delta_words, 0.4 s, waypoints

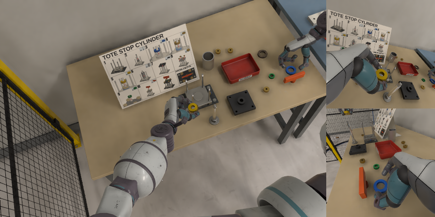R 471 1324 857, -12 82 -56, -98 0 20, 37, tips 22 18 142, 23 97 143, 9 55 93. L -22 1144 576, 66 67 34, 47 -2 -88, 22, tips 21 -27 153, 23 -84 154, 9 -56 79. Base. Camera 1350, -11 89 45, 99 12 0

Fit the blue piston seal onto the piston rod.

R down 17 tipaway 0t500500500i500500500m500500499 L right 0 close 15t503477495i503522494m500501501 B500500500
